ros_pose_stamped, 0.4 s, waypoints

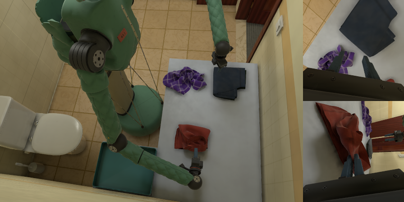R 665 -374 59, -19 91 -37, -7 36 93, 6. L 649 180 184, 0 1 -100, 66 -75 0, 50. Base. Camera 645 -664 1547, -23 33 -92, 94 33 -11
right_pose: {position: {x: 0.6648, y: -0.3742, z: 0.0595}, orientation: {x: 0.083, y: -0.824, z: -0.558, w: 0.056}}
right_gripper: {position: 0.0062}
left_pose: {position: {x: 0.6489, y: 0.1801, z: 0.1841}, orientation: {x: -0.935, y: -0.355, z: -0.001, w: 0.003}}
left_gripper: {position: 0.0505}
base: {forward: 0.0000, left: 0.0000, turn_left: 0.000}

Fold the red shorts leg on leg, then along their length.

right_pose: {position: {x: 0.6645, y: -0.3749, z: 0.0598}, orientation: {x: 0.083, y: -0.824, z: -0.558, w: 0.056}}
right_gripper: {position: 0.0255}
left_pose: {position: {x: 0.6489, y: 0.1800, z: 0.1841}, orientation: {x: -0.935, y: -0.355, z: -0.001, w: 0.002}}
base: {forward: 0.0000, left: -0.0001, turn_left: 0.000}
